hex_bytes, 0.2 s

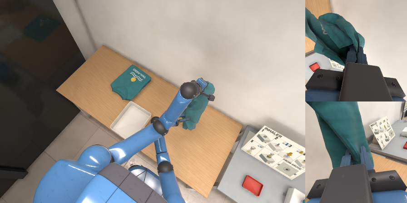R 238 1192 427, 99 4 16, 16 0 -99, 23. L 275 856 483, 53 70 48, 52 -72 47, 7. Base. Camera 2388, 0 91 42, 100 0 0

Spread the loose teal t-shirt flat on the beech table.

8077FD800800800800DCA800800800800800800F0D800800800
